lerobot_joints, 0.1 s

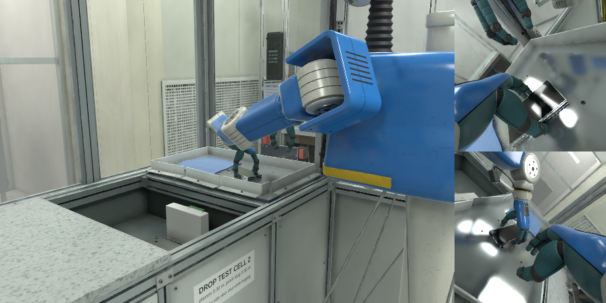R joints 7 16 0 141 12 -105 14, 459 -225 116, 9 0 -100, 100 0 9, 40, tips 15 19 125, 21 74 125, 4 75 125. L joints 67 -1 -43 37 81 -75 -72, 579 -158 14, 0 0 -100, 32 95 0, 72, tips 16 -4 125, 21 -90 125, 4 -90 125. Torso joints 568. Base. Camera -297 1019 418, 62 -75 -21, -77 -63 -1
{"right_j1.pos": 7.2, "right_j2.pos": 15.9, "right_j3.pos": -0.1, "right_j4.pos": 141.2, "right_j5.pos": 12.0, "right_j6.pos": -104.8, "right_j7.pos": 14.0, "right_grip.pos": 42, "right_thumb_x.pos": 15.2, "right_thumb_y.pos": 19.2, "right_thumb_z.pos": 124.5, "right_index_x.pos": 21.0, "right_index_y.pos": 74.5, "right_index_z.pos": 125.4, "right_middle_x.pos": 4.2, "right_middle_y.pos": 74.7, "right_middle_z.pos": 125.1, "left_j1.pos": 67.0, "left_j2.pos": -1.5, "left_j3.pos": -42.5, "left_j4.pos": 37.2, "left_j5.pos": 80.6, "left_j6.pos": -74.7, "left_j7.pos": -72.3, "left_grip.pos": 75, "left_thumb_x.pos": 15.6, "left_thumb_y.pos": -3.7, "left_thumb_z.pos": 124.7, "left_index_x.pos": 21.0, "left_index_y.pos": -90.3, "left_index_z.pos": 125.5, "left_middle_x.pos": 4.2, "left_middle_y.pos": -90.2, "left_middle_z.pos": 125.1, "t1.pos": 567.5, "forward.pos": 0.0, "left.pos": 0.0, "turn_left.pos": 0.0}

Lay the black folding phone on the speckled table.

{"right_j1.pos": 7.2, "right_j2.pos": 15.9, "right_j3.pos": -0.1, "right_j4.pos": 141.2, "right_j5.pos": 12.0, "right_j6.pos": -104.8, "right_j7.pos": 14.0, "right_grip.pos": 42, "right_thumb_x.pos": 15.2, "right_thumb_y.pos": 19.2, "right_thumb_z.pos": 124.6, "right_index_x.pos": 21.0, "right_index_y.pos": 74.7, "right_index_z.pos": 125.5, "right_middle_x.pos": 4.2, "right_middle_y.pos": 74.2, "right_middle_z.pos": 124.4, "left_j1.pos": 67.1, "left_j2.pos": -1.5, "left_j3.pos": -42.6, "left_j4.pos": 37.0, "left_j5.pos": 80.6, "left_j6.pos": -74.7, "left_j7.pos": -72.3, "left_grip.pos": 57, "left_thumb_x.pos": 15.6, "left_thumb_y.pos": -10.7, "left_thumb_z.pos": 124.6, "left_index_x.pos": 21.0, "left_index_y.pos": -83.2, "left_index_z.pos": 125.6, "left_middle_x.pos": 4.2, "left_middle_y.pos": -84.3, "left_middle_z.pos": 125.1, "t1.pos": 567.5, "forward.pos": 0.0, "left.pos": -0.1, "turn_left.pos": 0.0}
